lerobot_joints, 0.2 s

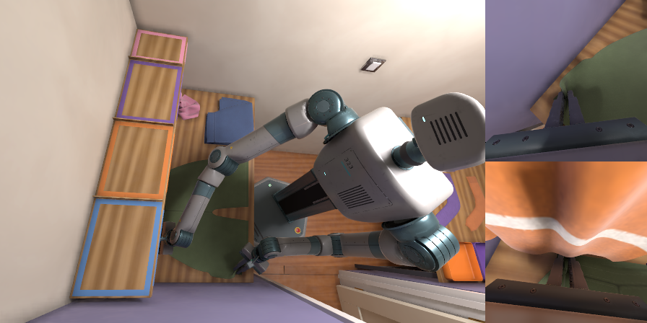R joints 44 14 -61 57 10 -66 79, 780 -214 20, 50 -29 -82, -51 -86 0, 13. L joints -4 2 -29 107 -22 -79 42, 501 107 19, 52 13 -84, 24 -97 0, 11. Torso joints 906. Base. Camera 610 -74 1202, -32 -21 -92, -85 50 17
{"right_j1.pos": 44.2, "right_j2.pos": 13.7, "right_j3.pos": -61.0, "right_j4.pos": 56.9, "right_j5.pos": 9.6, "right_j6.pos": -66.4, "right_j7.pos": 79.1, "right_grip.pos": 10, "left_j1.pos": -3.6, "left_j2.pos": 1.6, "left_j3.pos": -29.0, "left_j4.pos": 107.4, "left_j5.pos": -22.3, "left_j6.pos": -79.3, "left_j7.pos": 42.3, "left_grip.pos": 9, "t1.pos": 905.6, "forward.pos": 0.0, "left.pos": 0.0, "turn_left.pos": 0.0}

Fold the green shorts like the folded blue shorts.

{"right_j1.pos": 44.2, "right_j2.pos": 14.0, "right_j3.pos": -60.8, "right_j4.pos": 56.7, "right_j5.pos": 10.1, "right_j6.pos": -66.6, "right_j7.pos": 78.8, "right_grip.pos": 5, "left_j1.pos": -3.3, "left_j2.pos": 1.1, "left_j3.pos": -29.2, "left_j4.pos": 106.5, "left_j5.pos": -22.6, "left_j6.pos": -79.4, "left_j7.pos": 42.4, "left_grip.pos": 6, "t1.pos": 905.2, "forward.pos": 0.0, "left.pos": 0.0, "turn_left.pos": 0.0}
